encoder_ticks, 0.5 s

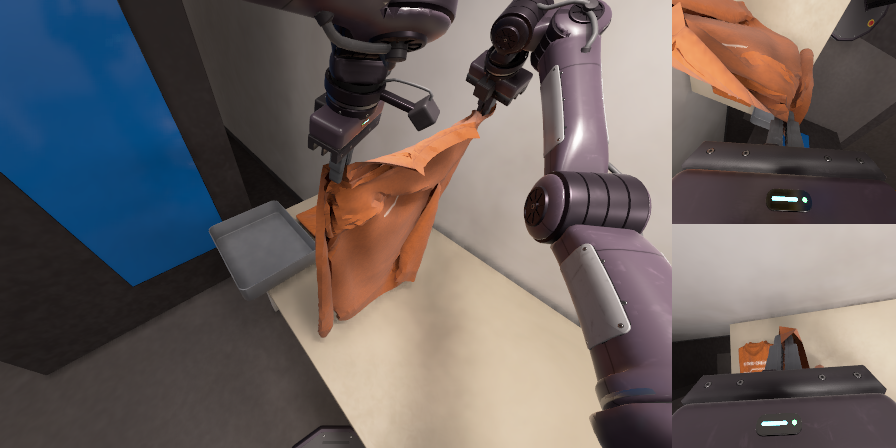R joints 88 16 -6 36 -58 -93 -81, 749 -375 629, 48 -27 -84, -77 -59 -25, 3. L joints 156 -4 -125 87 -66 55 47, 470 -14 630, 22 13 -97, -82 56 -11, 3. Torso joints 933. Base. Head 0 45. Camera 130 -11 850, 71 0 -71, 0 -100 -1
3052,2233,1985,2454,1390,990,1127,3,3828,2008,627,3039,1297,2671,2585,3,933,0,0,2048,2047,2560

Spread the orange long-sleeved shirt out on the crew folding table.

3059,2235,1976,2451,1398,996,1121,4,3824,2003,628,3022,1269,2678,2508,1,934,0,0,2048,2047,2560
